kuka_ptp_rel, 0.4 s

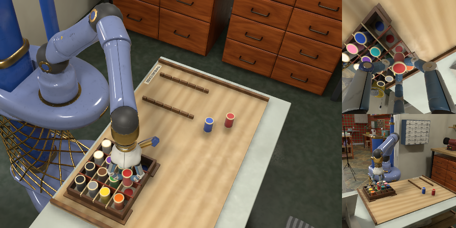R joints -8 40 -56 90 35 69 14, 494 -238 130, 0 0 -100, 37 -93 0, 27, tips 0 -21 146, 19 11 146, -19 11 146. Torso joints 467. Base. Camera 849 -806 1172, -25 61 -75, 90 43 6

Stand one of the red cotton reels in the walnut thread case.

PTP_REL {A1 0.57, A2 2.22, A3 2.52, A4 3.51, A5 2.32, A6 -5.78, A7 -1.53}
GRIP(12.5)
